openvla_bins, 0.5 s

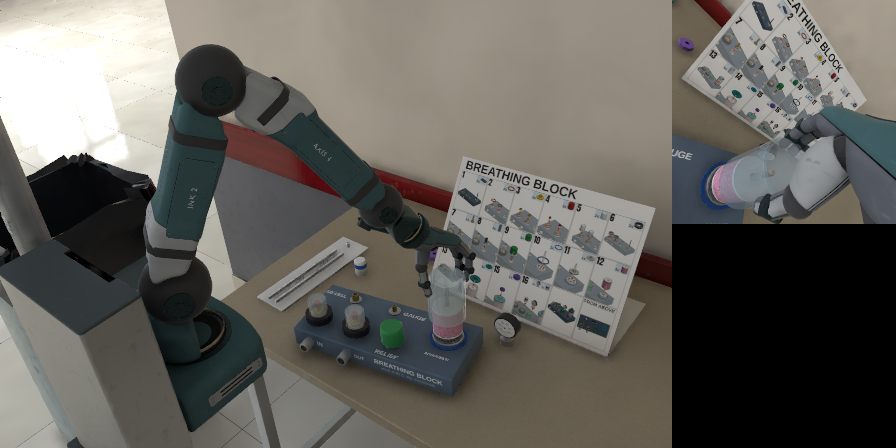R 204 108 1276, 20 89 40, 84 -37 39, 65, tips 15 8 124, 21 87 126, 4 87 125. Base. Camera 996, -12 -83 -54

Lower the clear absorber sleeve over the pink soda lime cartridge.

129 136 134 128 128 128 132 128 128 128 128 128 128 128 128 128 128 128 128
